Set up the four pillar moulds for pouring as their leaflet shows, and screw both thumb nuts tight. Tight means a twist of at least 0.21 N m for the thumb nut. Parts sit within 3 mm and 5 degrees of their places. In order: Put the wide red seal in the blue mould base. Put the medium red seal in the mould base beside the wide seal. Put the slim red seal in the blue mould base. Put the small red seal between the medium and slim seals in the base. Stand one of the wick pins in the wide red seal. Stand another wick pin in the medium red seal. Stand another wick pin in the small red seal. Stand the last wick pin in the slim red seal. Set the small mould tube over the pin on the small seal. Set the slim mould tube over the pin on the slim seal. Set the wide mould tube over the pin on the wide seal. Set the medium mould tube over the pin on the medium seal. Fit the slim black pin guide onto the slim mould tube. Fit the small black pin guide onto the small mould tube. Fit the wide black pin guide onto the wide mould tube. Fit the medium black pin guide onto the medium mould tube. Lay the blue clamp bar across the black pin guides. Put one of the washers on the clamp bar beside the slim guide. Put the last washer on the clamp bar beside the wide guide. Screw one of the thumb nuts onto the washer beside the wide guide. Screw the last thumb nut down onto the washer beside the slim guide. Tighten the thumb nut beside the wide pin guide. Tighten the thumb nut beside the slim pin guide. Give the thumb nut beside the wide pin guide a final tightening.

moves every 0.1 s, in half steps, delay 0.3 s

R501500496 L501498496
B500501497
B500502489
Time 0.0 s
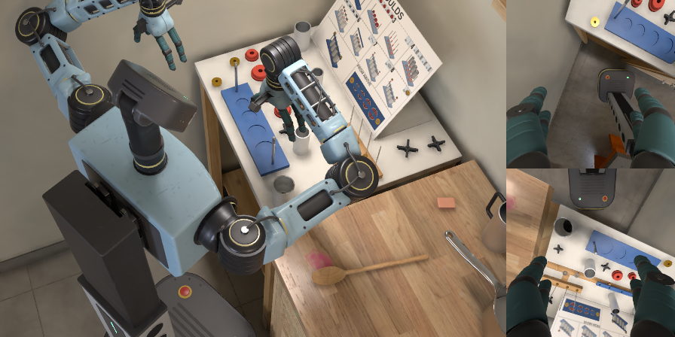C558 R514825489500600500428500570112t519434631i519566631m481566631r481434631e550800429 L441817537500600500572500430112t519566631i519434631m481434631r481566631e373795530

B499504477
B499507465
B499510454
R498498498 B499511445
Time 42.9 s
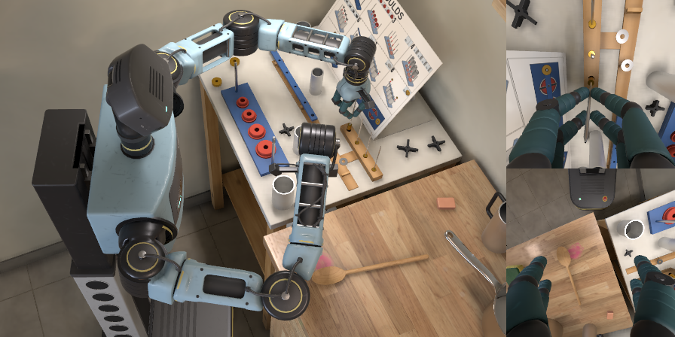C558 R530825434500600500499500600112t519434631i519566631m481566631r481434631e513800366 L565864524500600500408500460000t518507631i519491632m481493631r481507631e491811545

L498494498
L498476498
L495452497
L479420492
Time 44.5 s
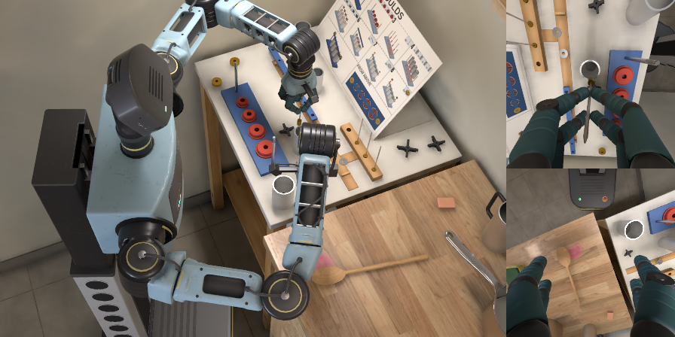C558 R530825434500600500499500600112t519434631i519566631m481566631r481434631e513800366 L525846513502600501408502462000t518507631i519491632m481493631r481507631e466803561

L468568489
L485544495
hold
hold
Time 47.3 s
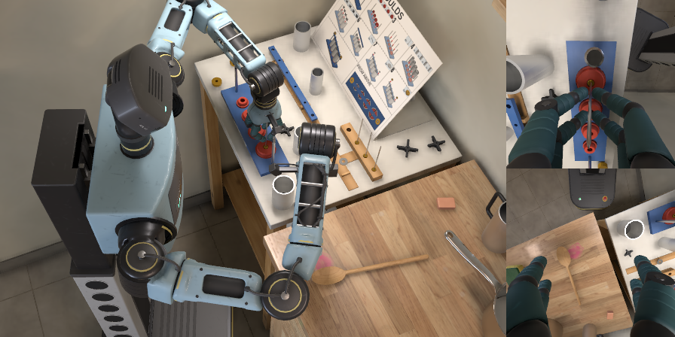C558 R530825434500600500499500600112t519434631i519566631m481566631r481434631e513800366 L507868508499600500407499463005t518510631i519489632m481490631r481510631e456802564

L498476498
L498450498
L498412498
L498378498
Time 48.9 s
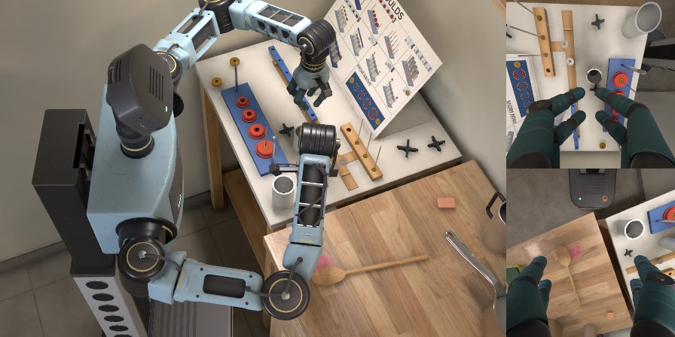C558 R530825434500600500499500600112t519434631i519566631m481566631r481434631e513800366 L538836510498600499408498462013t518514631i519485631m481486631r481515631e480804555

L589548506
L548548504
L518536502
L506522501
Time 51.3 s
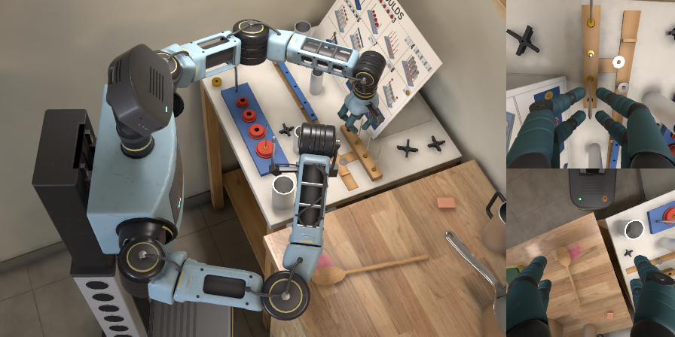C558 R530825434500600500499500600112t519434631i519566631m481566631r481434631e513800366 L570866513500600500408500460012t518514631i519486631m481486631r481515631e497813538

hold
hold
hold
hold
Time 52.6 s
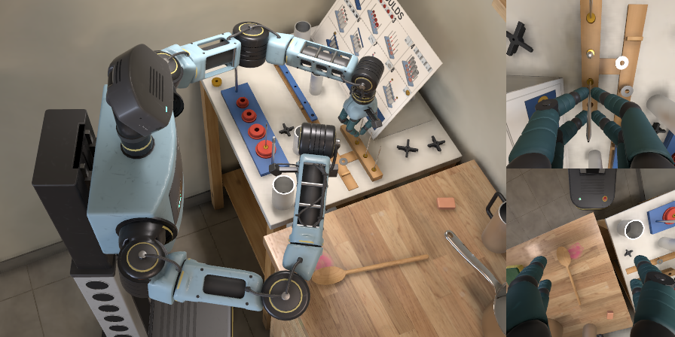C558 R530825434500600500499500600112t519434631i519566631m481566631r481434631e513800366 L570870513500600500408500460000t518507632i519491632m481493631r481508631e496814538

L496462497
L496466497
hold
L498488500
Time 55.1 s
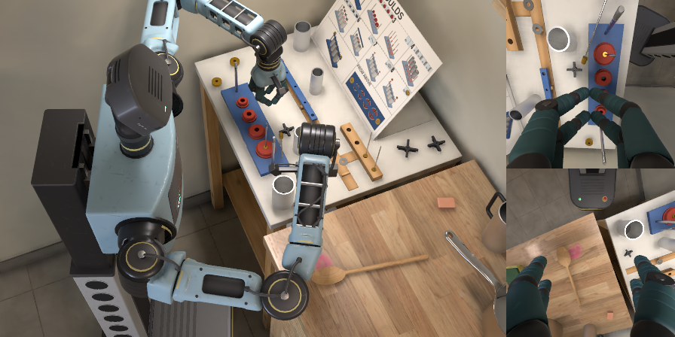C558 R530825434500600500499500600112t519434631i519566631m481566631r481434631e513800366 L507848522502600501407502463000t518506631i519491631m481493631r481508631e443792565

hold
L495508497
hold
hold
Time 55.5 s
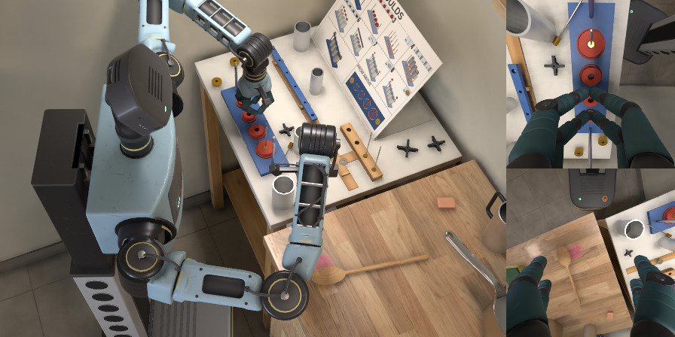C558 R530825434500600500499500600112t519434631i519566631m481566631r481434631e513800366 L500860523500600500407500463000t518506631i519491631m481492631r481507631e438789565

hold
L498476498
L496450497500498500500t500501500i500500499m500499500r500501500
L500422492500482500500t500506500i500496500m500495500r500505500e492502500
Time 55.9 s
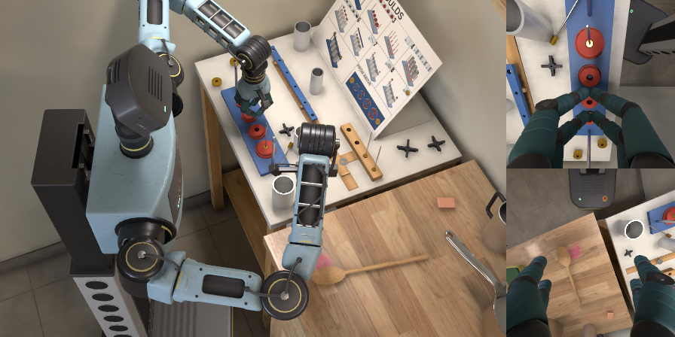C558 R530825434500600500499500600112t519434631i519566631m481566631r481434631e513800366 L500861523500600500407500463000t518506631i519491631m481492631r481507631e438789565

L504408480500460500500t500509500i500494500m500493500r500507500e510514502
L512424462500428500500r500507500
L520450443500402500500
L525476432500384500500i500498500
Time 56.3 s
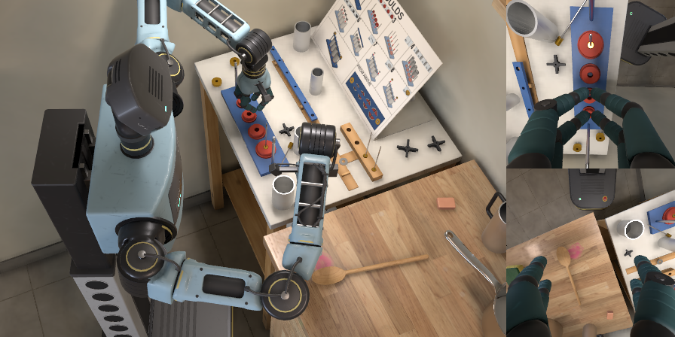C558 R530825434500600500499500600112t519434631i519566631m481566631r481434631e513800366 L500854523500600500409500459002t518509631i519490631m481490631r481510631e437788564

L526488426500374500500
L526492426500372500500
L526494426500370500500
L526494426500370498500
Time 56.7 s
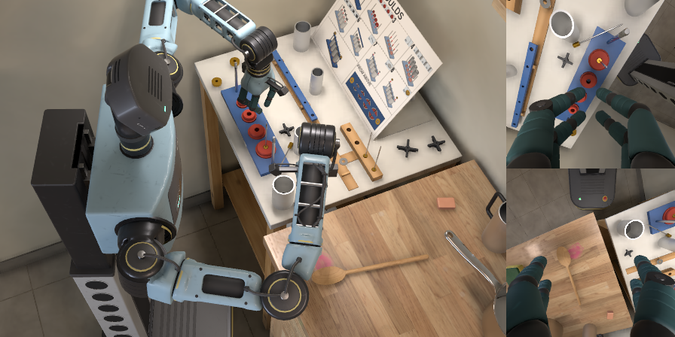C558 R530825434500600500499500600112t519434631i519566631m481566631r481434631e513800366 L504846515500600500440500420013t518515631i519485631m481486631r481515631e444793565

L526496424500368498500
L526496426500368498500
L526496426498370498500e588532461
L526494426498370498500e584524458
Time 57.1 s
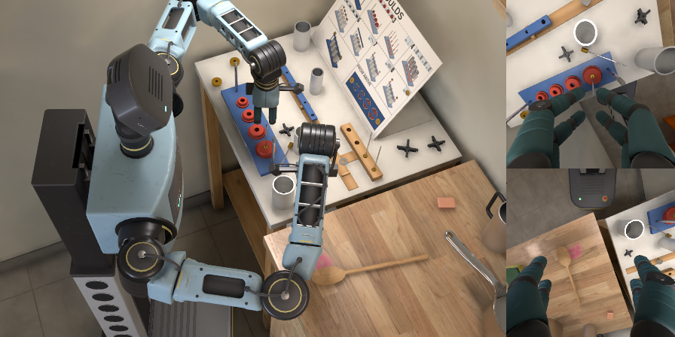C558 R530825434500600500499500600112t519434631i519566631m481566631r481434631e513799366 L508845504500600500505500400014t518515631i519485631m481485631r481515631e460800563

L524494425498370498500
L521496429500376500500
L520498435500386500500e566504457
L517506448500408500500e551496464
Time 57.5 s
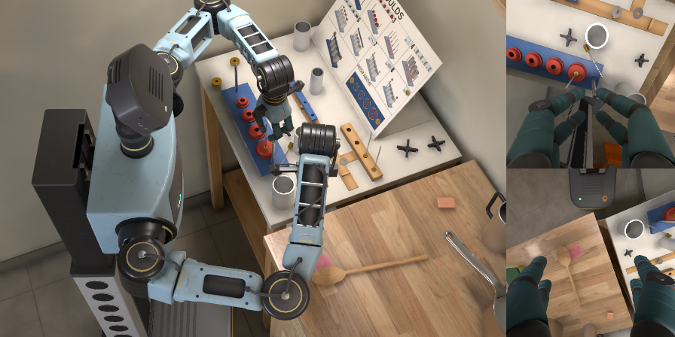C558 R530825434500600500499500600112t519434631i519566631m481566631r481434631e513799366 L513845493500600500568500427014t518515631i519485631m481485631r481515631e474806558

L512518464500434498500
L505530478500462498500
L502542490
L499562496498492500500
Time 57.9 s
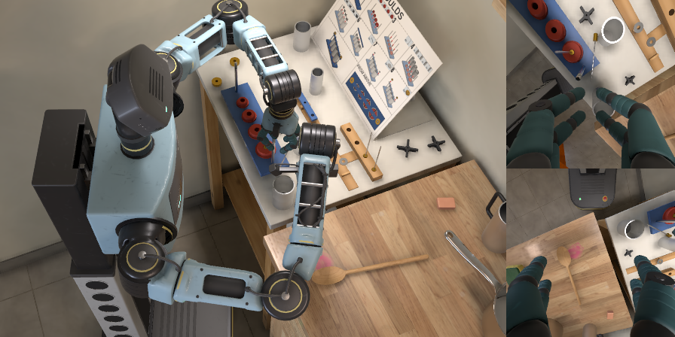C558 R530825434500600500499500600112t519434631i519566631m481566631r481434631e513800366 L516845483500600500597500477014t518515631i519485631m481485631r481515631e485807551

L498580500
L496584499
L496572499
L496548497
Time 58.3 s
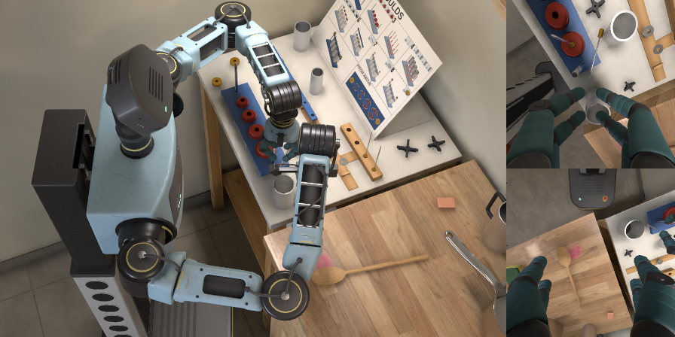C558 R530825434500600500499500600112t519434631i519566631m481566631r481434631e513800366 L517852482500600500599500489014t518515631i519485631m481485631r481515631e486809550

hold
hold
hold
hold
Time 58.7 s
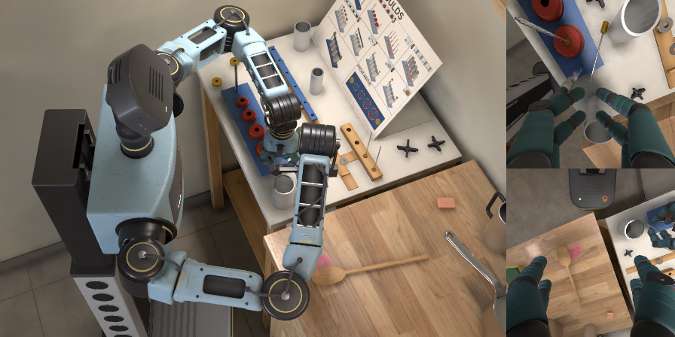C558 R530825434500600500499500600112t519434631i519566631m481566631r481434631e513800366 L517863482500600500599500489014t518515631i519485631m481485631r481515631e484813550

L498512500
L500524500500502500500
L498536500
L498540500
L496544499
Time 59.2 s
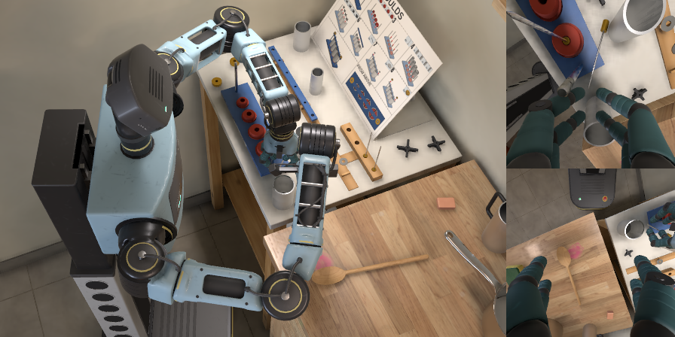C558 R530825434500600500499500600112t519434631i519566631m481566631r481434631e513800366 L517864482500600500599500489014t518515631i519485631m481485631r481515631e484814550

L498544500
L498542500
L498538500
L498534498
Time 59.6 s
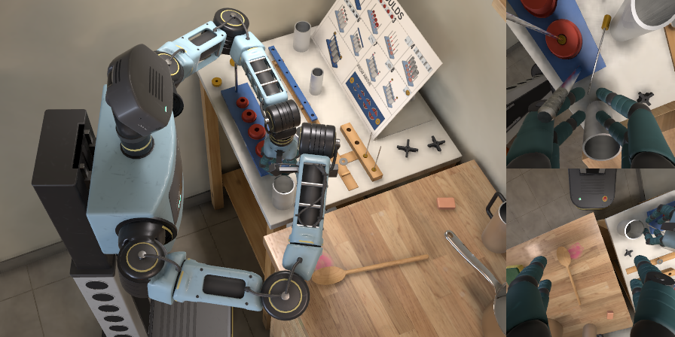C558 R530825434500600500499500600112t519434631i519566631m481566631r481434631e513800366 L517870482500600500599500488014t518515631i519485631m481485631r481515631e483816550

L498528498
hold
hold
hold
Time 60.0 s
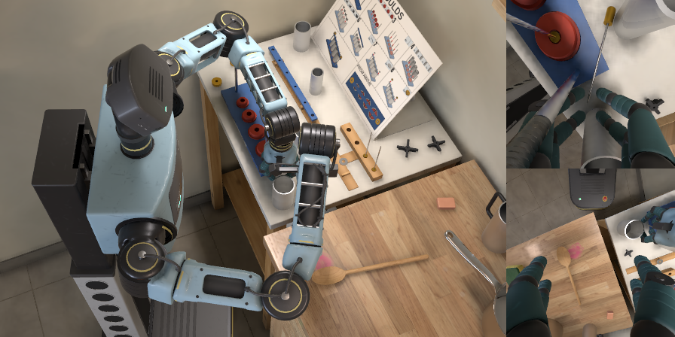C558 R530825434500600500499500600112t519434631i519566631m481566631r481434631e513800366 L517877482500600500599500488014t518515631i519485631m481485631r481515631e482818550

hold
hold
Lt500496500i500505500m500504500r500496500
hold
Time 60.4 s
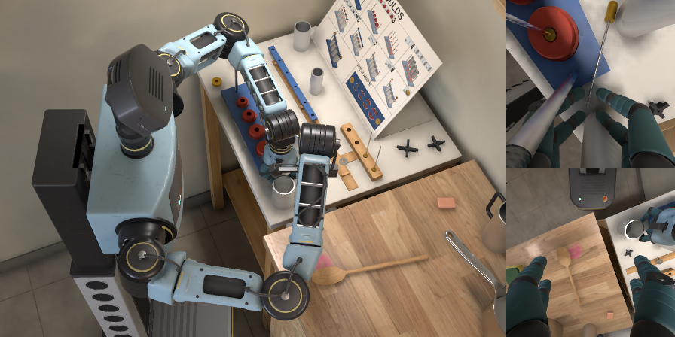C558 R530825434500600500499500600112t519434631i519566631m481566631r481434631e513800366 L517879482500600500599500488014t518515631i519485631m481485631r481515631e482819549

Lt500496500r500496500
Lt500496500i500505500m500504500r500495500
Lt500496500i500505500m500504500
Lt500496500i500505500r500495500
Lt500501500i500500499m500504500r500495500
Li500500499m500504500
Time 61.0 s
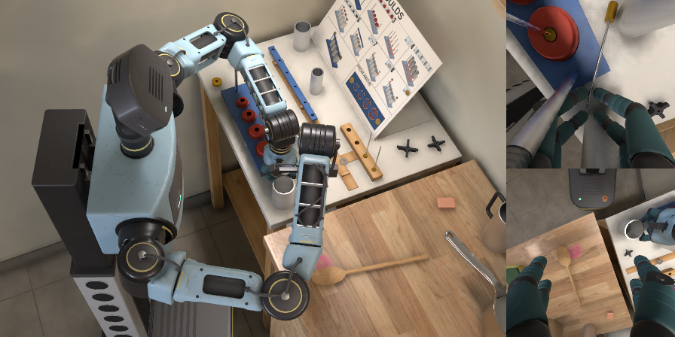C558 R530825434500600500499500600112t519434631i519566631m481566631r481434631e513800366 L517879482500600500599500488004t518510631i519490631m481489631r481511631e482819549

L498494500t500498500i500503499m500501500r500499500
L498484500r500500499
L498472500m500500499
L496466497
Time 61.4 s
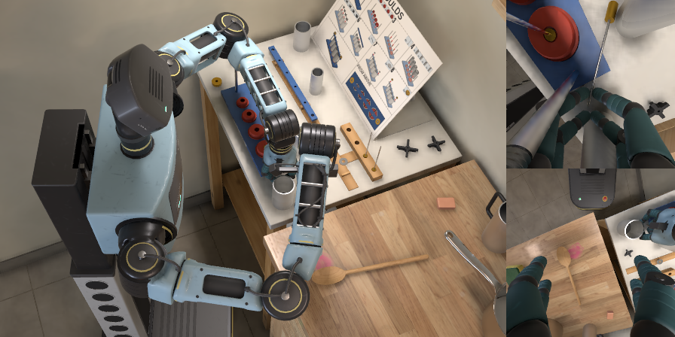C558 R530825434500600500499500600112t519434631i519566631m481566631r481434631e513800366 L517879482500600500599500488002t518510631i519491631m481493631r481507631e482819549

L496464497502498498500
L498462498
L498462500
L498462500
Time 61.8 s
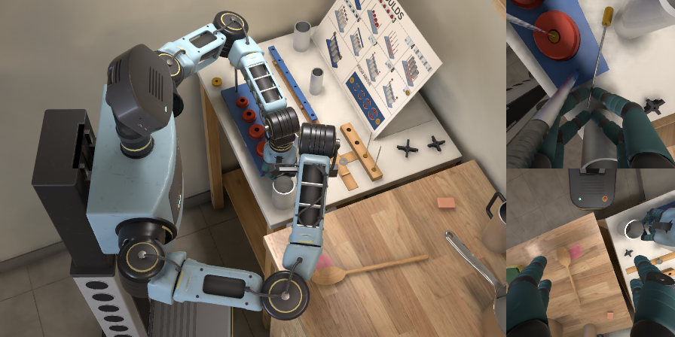C558 R530825434500600500499500600112t519434631i519566631m481566631r481434631e513800366 L517876482500600500599500488001t518509632i519492632m481492631r481507631e482818550

L502464500500496500500
L510470500500492500500
L518476502500484502500
L526482501500480500500
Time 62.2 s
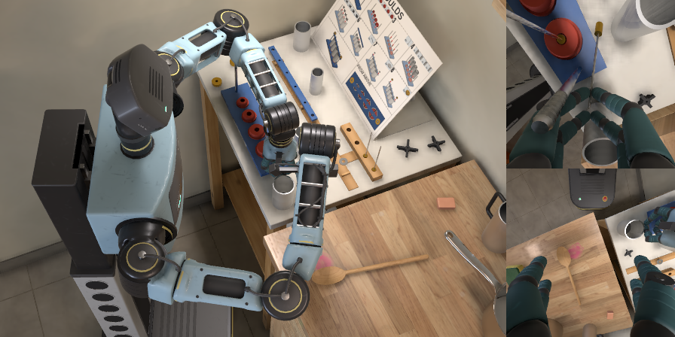C558 R530825434500600500499500600112t519434631i519566631m481566631r481434631e513800366 L516870482501600500599499489001t518508632i519492632m481492630r481507631e483816550

L530484502500474500500
L532488505500472500500
L531488509500470500500
L532488511500468500500
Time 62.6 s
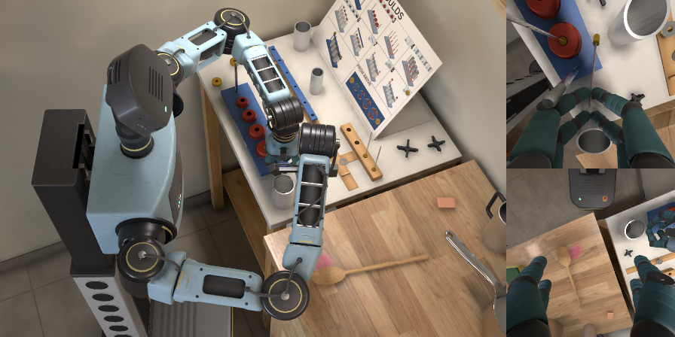C558 R530825434500600500499500600112t519434631i519566631m481566631r481434631e513800366 L519866482500600500600500495001t518508632i519492632m481492630r481507631e484815550

L530488514500468498500
L527488516500466498500
L525488519500464498500
L524488523500464498500
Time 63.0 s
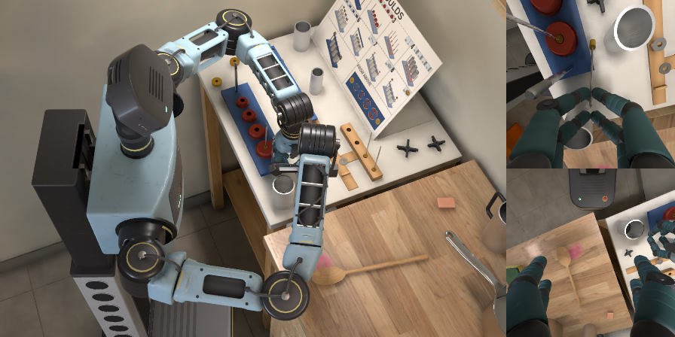C558 R530825434500600500499500600112t519434631i519566631m481566631r481434631e513800366 L524864483500600500599500511000t518508632i519492632m481492630r481507631e485815549

L519486525500464498500
L512486529500464500500
L506486530500466500500
L499486533500470500500
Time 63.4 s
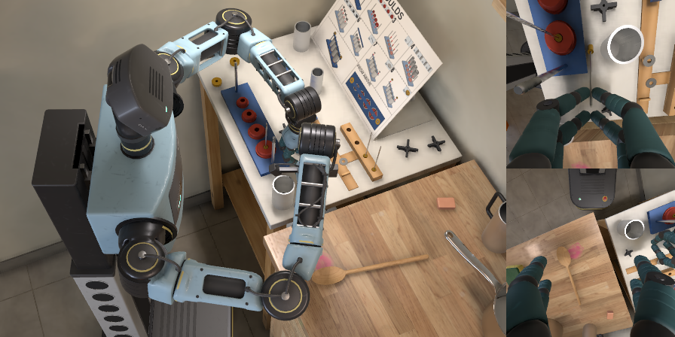C558 R530825434500600500499500600112t519434631i519566631m481566631r481434631e513800366 L529863486500600500596499529000t518508632i519492632m481492630r481507631e485814549

L495488532500474500500
L489488532500480500500
L485490532502486500500
L481492531
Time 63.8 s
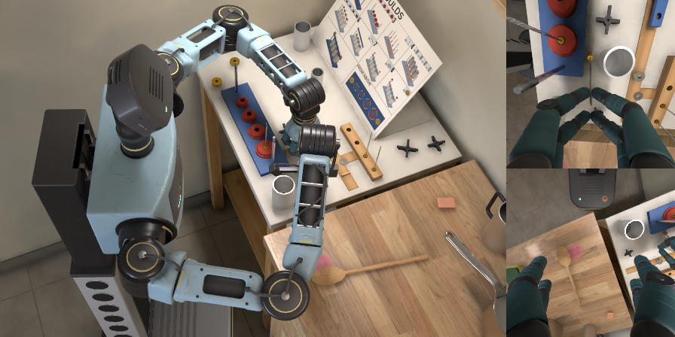C558 R530825434500600500499500600112t519434631i519566631m481566631r481434631e513800366 L530861491501600500589499546000t518508632i519492632m481492630r481507631e483813551

L480492528
L478494526500498500500
L481488523
L487482516
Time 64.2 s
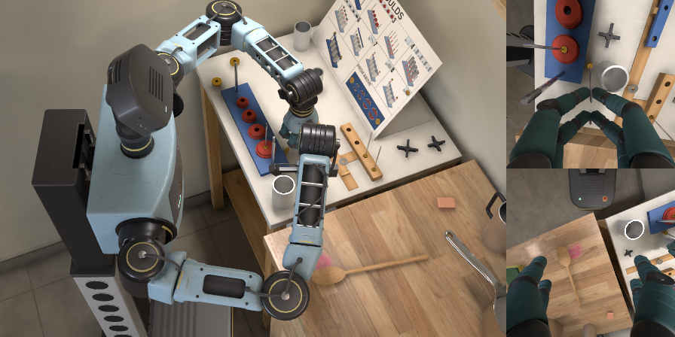C558 R530825434500600500499500600112t519434631i519566631m481566631r481434631e513800366 L529859497501600500584499554000t518508632i519492632m481492630r481507631e479811554

L492474507
L496472501
L496474499
hold
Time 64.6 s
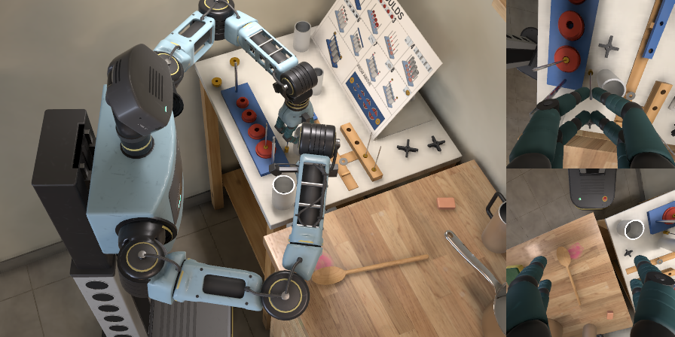C558 R530825434500600500499500600112t519434631i519566631m481566631r481434631e513800366 L526858500501600500583499555000t518508632i519492632m481492630r481507631e475809557

hold
hold
L498498498
hold
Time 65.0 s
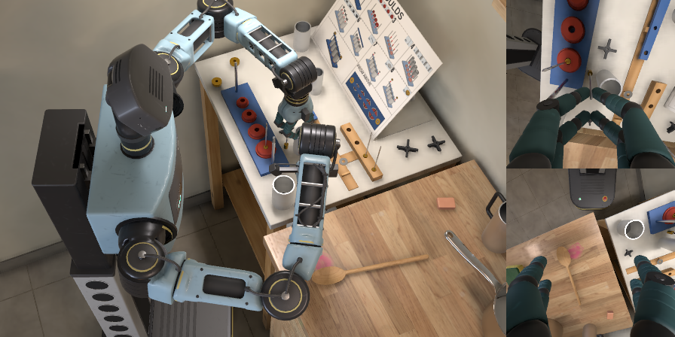C558 R530825434500600500499500600112t519434631i519566631m481566631r481434631e513800366 L526854501501600500583499555000t518508632i519492632m481492630r481507631e475808557

hold
L496480499500502500500
L491464504498504500500
L477456512496506497500
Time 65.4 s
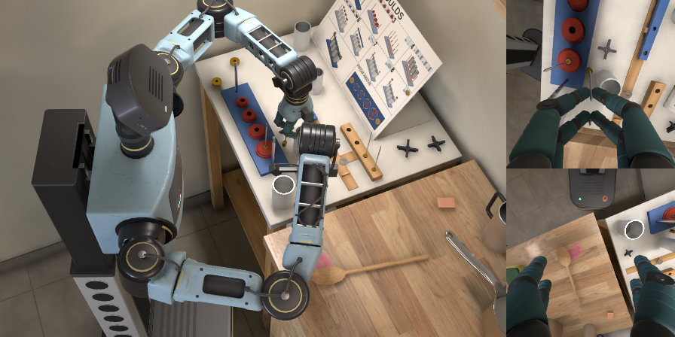C558 R530825434500600500499500600112t519434631i519566631m481566631r481434631e513800366 L526854501501600500583499555000t518508632i519492632m481492630r481507631e475808557

L461462520495508497500
L447474530495512497500
L439484536493514496500
L435492537493516496500
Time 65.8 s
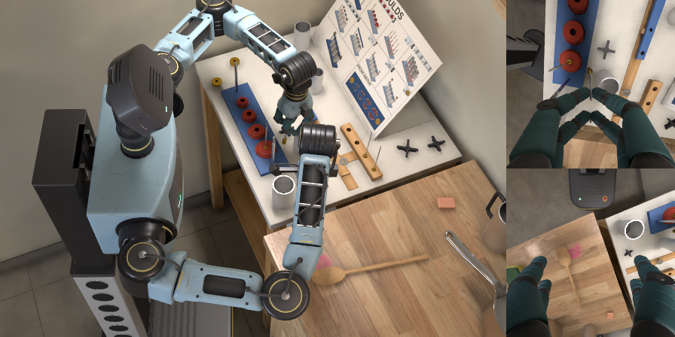C558 R530825434500600500499500600112t519434631i519566631m481566631r481434631e513800366 L525850502501600499584500554000t518508632i519492632m481492630r481507631e474807558

L435496539491518496500
L435498539491518496500
L435498537490518498500
L444504533492514498500
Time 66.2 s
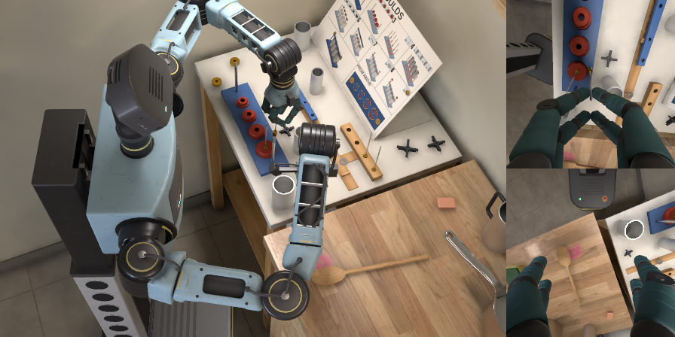C558 R530825434500600500499500600112t519434631i519566631m481566631r481434631e513800366 L517847507503600496588499548000t518508632i519492632m481492630r481507631e462801563

L456510525494512499500
L472512515
L484508507498504500500
hold
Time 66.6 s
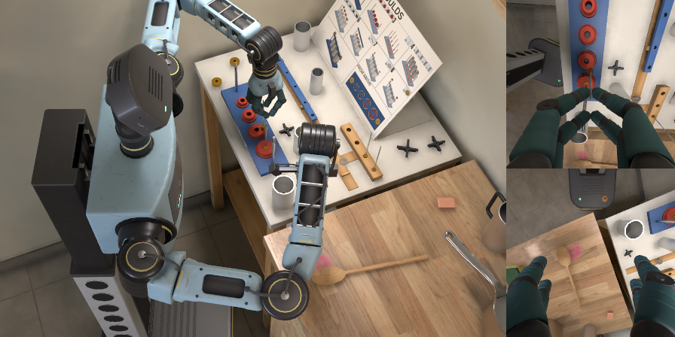C558 R530825434500600500499500600112t519434631i519566631m481566631r481434631e513800366 L507847513505599490592499540000t518508632i519492632m481492630r481507631e444793565

hold
hold
hold
hold
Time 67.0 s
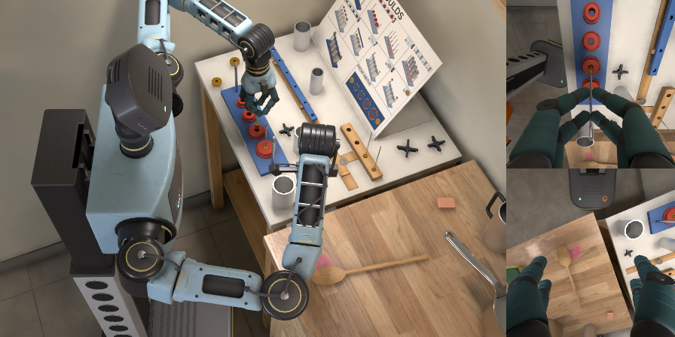C558 R530825434500600500499500600112t519434631i519566631m481566631r481434631e513800366 L504849515505599488593500537000t518508632i519492632m481492630r481507631e439790565

L498500498496500497500
L500500498493500496500
L498500498493500496500
hold
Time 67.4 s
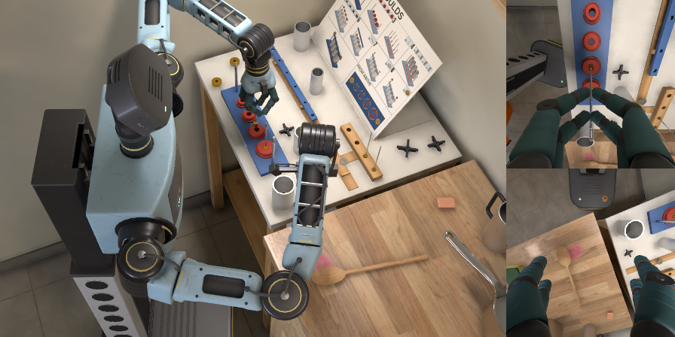C558 R530825434500600500499500600112t519434631i519566631m481566631r481434631e513800366 L504849515505599488593500537000t518508632i519492632m481492630r481507631e438790565

hold
hold
hold
L500506498
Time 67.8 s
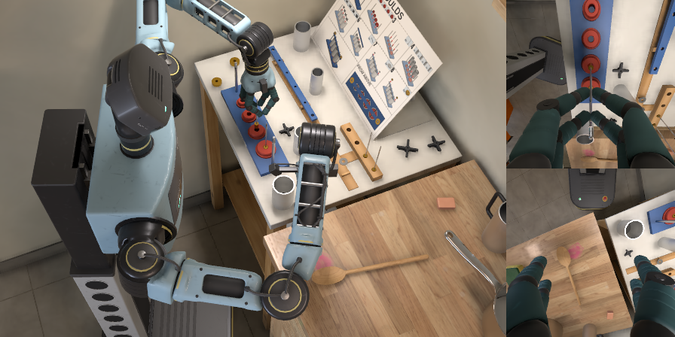C558 R530825434500600500499500600112t519434631i519566631m481566631r481434631e513800366 L504849515506599485593499537000t518508632i519492632m481492630r481507631e436789564

L502512498
L503518496
L500520498
L498524498
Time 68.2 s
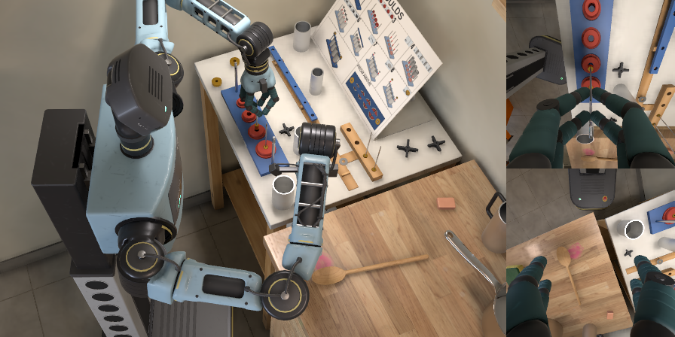C558 R530825434500600500499500600112t519434631i519566631m481566631r481434631e513800366 L504849515507599485593499537000t518508632i519492632m481492630r481507631e436789564

L496526497
L496522497
hold
hold
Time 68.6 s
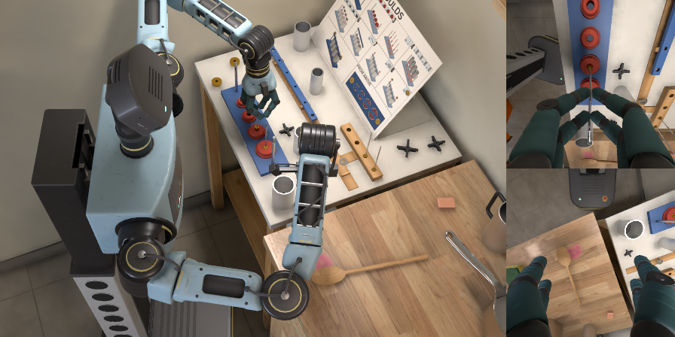C558 R530825434500600500499500600112t519434631i519566631m481566631r481434631e513800366 L505852515506599485593500537000t518508632i519492632m481492630r481507631e437789565

hold
hold
Lt500499499i500501499
Lt500501500i500499500
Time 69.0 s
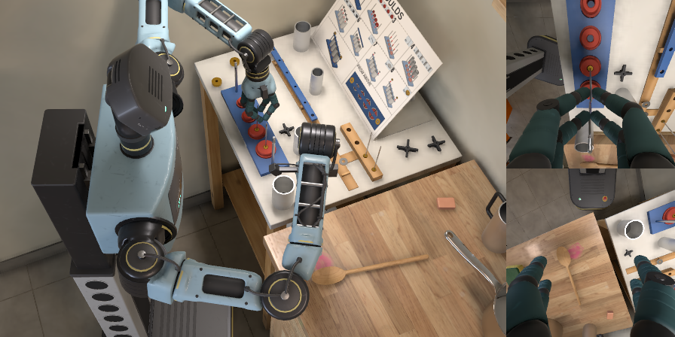C558 R530825434500600500499500600112t519434631i519566631m481566631r481434631e513800366 L504855515507599485593500537000t518508632i519492632m481492630r481507631e438789565

Lt500502500i500498500m500498500r500502500
Lt500505500i500496500m500495500r500505500
Lt500507500i500494500m500494500r500506500
L498498498t500505500
hold
Lr500502501
L498486500e493506503
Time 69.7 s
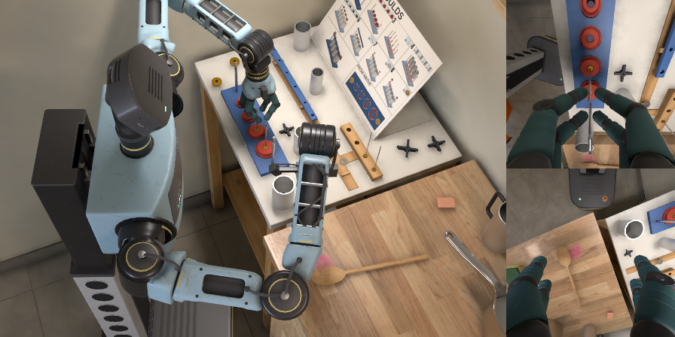C558 R530825434500600500499500600112t519434631i519566631m481566631r481434631e513800366 L504855515507599485593500537010t518514632i519487631m481488630r481512631e438789565

L495462503t500499499r500501500
L498426508m500499501
L502386511
L531386498502500500500
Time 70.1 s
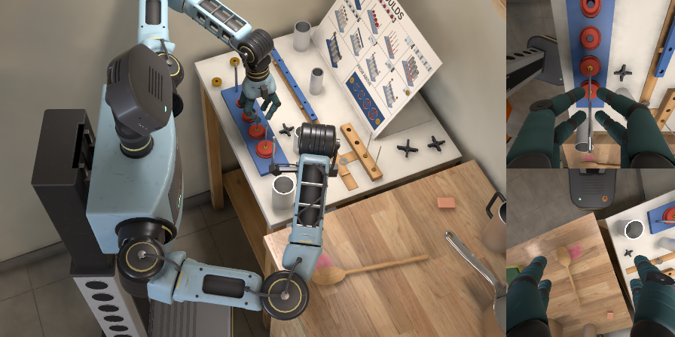C558 R530825434500600500499500600112t519434631i519566631m481566631r481434631e513800366 L504854515507599485593499537014t518515632i519485632m481486631r481514631e438789565

L580420472504498503500
L628464445507498504500e699574489
L660496427509498506500e727586460
L675512418509498504500
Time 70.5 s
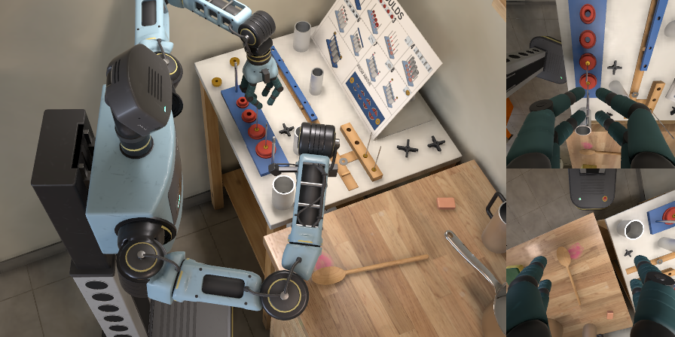C558 R530825434500600500499500600112t519434631i519566631m481566631r481434631e513800366 L506839516507599485593499537013t518514631i519485632m481485631r481514631e437790565

L676518412512498502500
L674518412512496501500
L672520411512496501500
L673522414512496501500
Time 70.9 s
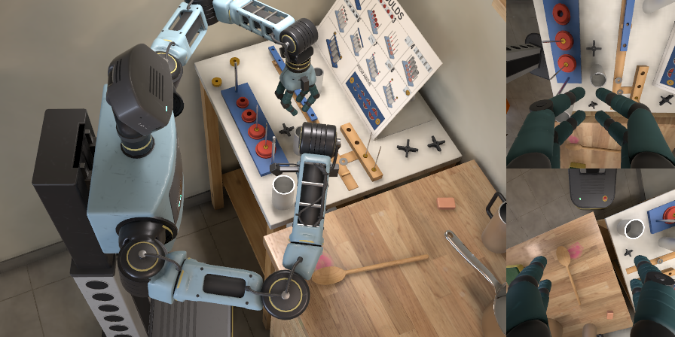C558 R531825434500600500499500600112t519434631i519566631m481566631r481434631e513800366 L531838507503599489593501537013t518514631i519485632m481485631r481514631e468801561

L675524416512498501500
L665524422513498499500
L646524428511498498500
L608530445511498496500
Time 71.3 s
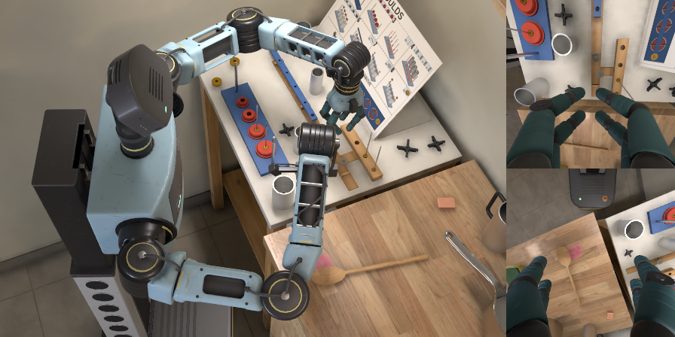C558 R530825434500600500499500600112t519434631i519566631m481566631r481434631e513800366 L558841494501600494592502539013t518514631i519485632m481485631r481514631e495806542

L565540465
L528540483
hold
hold
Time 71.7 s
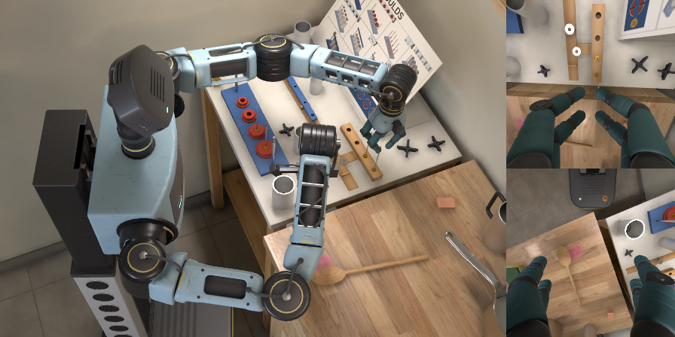C558 R530825434500600500499500600112t519434631i519566631m481566631r481434631e513800366 L580845484498600499592502540013t518514631i519485632m481485631r481514631e510802516

hold
L498502500
hold
hold
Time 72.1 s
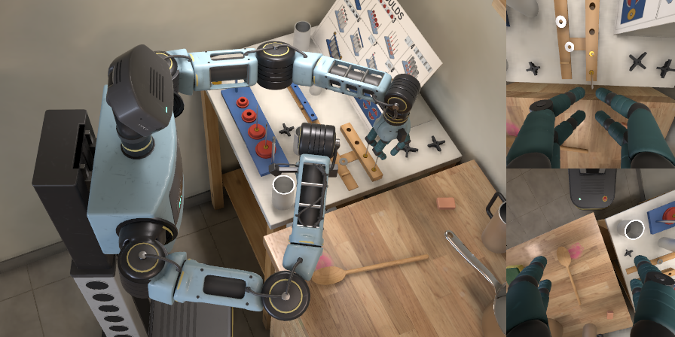C558 R530825434500600500499500600112t519434631i519566631m481566631r481434631e513800366 L583850483500600500592500540013t518514631i519485632m481485631r481514631e511802510

L498512500
L498526500
L498536498
L500540498
